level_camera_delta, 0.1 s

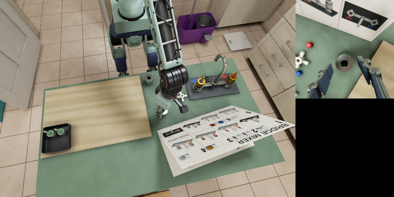R 80 679 242, 0 100 0, -59 0 -81, 63. Base. Camera 1639, 1 92 40, 100 -1 0

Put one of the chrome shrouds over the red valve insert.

R499509502500500500500 B500500500
